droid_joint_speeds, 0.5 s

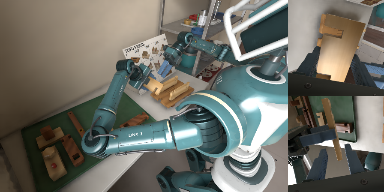R joints 79 29 -64 107 -79 70 -110, 405 43 1044, -6 70 -71, 7 -71 -71, 34. L joints 59 52 -48 115 -78 73 60, 426 101 996, 6 -71 -70, 7 -70 71, 59. Torso joints 349. Base. Camera -54 525 1448, 59 -48 -64, -61 -79 3

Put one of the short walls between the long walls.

[-0.08, -0.16, -0.13, -0.04, -0.19, -0.13, 0.06, 0.69, 0.00, 0.00, 0.00, 0.00, 0.00, 0.00, 0.00, 0.56, 0.000, 0.000, 0.000, 0.000]
